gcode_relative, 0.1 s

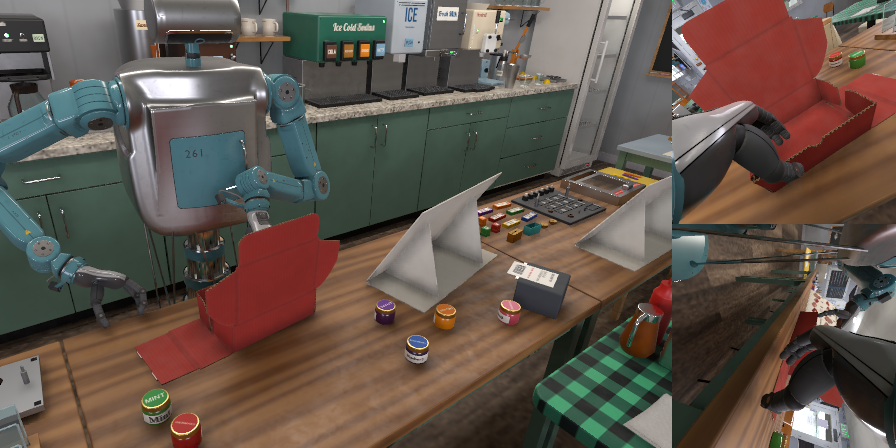R 294 -292 26, 76 9 -64, -7 100 6, 61, tips 15 9 125, 21 84 125, 5 84 125. L 339 20 90, 10 -27 -96, -99 -9 -7, 42, tips 15 -18 125, 21 -75 125, 4 -76 125. Base. Camera 1282 -382 706, -74 51 -44, 55 83 4

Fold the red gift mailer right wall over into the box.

T1 G91 G1 X0.0 Y0.0 Z0.0 A0.0 B0.0 C0.0 S61.1
T2 G91 G1 X0.3 Y-0.6 Z-10.5 A0.2 B0.3 C0.7 S42.6
